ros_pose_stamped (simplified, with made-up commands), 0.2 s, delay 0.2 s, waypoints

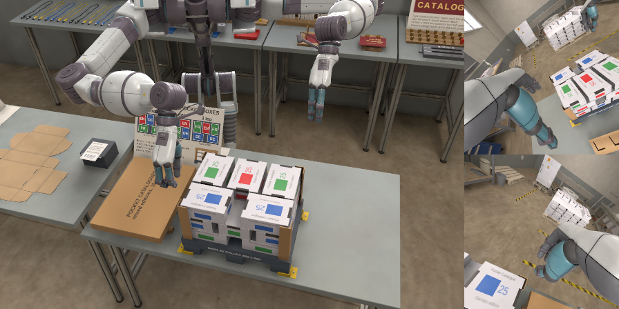R 808 -36 1130, 0 6 -100, 96 -30 -2, 20, tips 21 38 153, 29 78 155, 6 78 155. L 559 425 1208, 5 0 -100, -98 21 -5, 119, tips 22 14 152, 30 -130 153, 6 -130 154. Base. Camera 1705 203 2035, -74 -4 -67, -2 100 -5
right_pose: {position: {x: 0.8084, y: -0.0363, z: 1.1296}, orientation: {x: -0.805, y: -0.593, z: -0.015, w: 0.024}}
right_gripper: {position: 0.0202}
right_thumb: {thumb_x: 0.0213, thumb_y: 0.0376, thumb_z: 0.1533}
right_index: {index_x: 0.0295, index_y: 0.0783, index_z: 0.1547}
right_middle: {middle_x: 0.0060, middle_y: 0.0782, middle_z: 0.1546}
left_pose: {position: {x: 0.5592, y: 0.4252, z: 1.2080}, orientation: {x: -0.630, y: 0.776, z: -0.018, w: 0.019}}
left_gripper: {position: 0.1190}
left_thumb: {thumb_x: 0.0218, thumb_y: 0.0136, thumb_z: 0.1517}
left_index: {index_x: 0.0301, index_y: -0.1300, index_z: 0.1535}
left_middle: {middle_x: 0.0059, middle_y: -0.1303, middle_z: 0.1545}
base: {forward: 0.0000, left: 0.0000, turn_left: 0.000}

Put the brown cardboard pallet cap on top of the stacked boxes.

right_pose: {position: {x: 0.8094, y: -0.0363, z: 1.1256}, orientation: {x: -0.805, y: -0.593, z: -0.013, w: 0.023}}
right_gripper: {position: 0.0205}
right_thumb: {thumb_x: 0.0214, thumb_y: 0.0377, thumb_z: 0.1533}
right_middle: {middle_x: 0.0060, middle_y: 0.0781, middle_z: 0.1546}
left_pose: {position: {x: 0.5522, y: 0.4256, z: 1.1780}, orientation: {x: -0.629, y: 0.777, z: -0.003, w: 0.000}}
left_thumb: {thumb_x: 0.0219, thumb_y: 0.0137, thumb_z: 0.1517}
left_index: {index_x: 0.0302, index_y: -0.1295, index_z: 0.1536}
left_middle: {middle_x: 0.0059, middle_y: -0.1298, middle_z: 0.1544}
base: {forward: -0.0002, left: -0.0003, turn_left: -0.001}
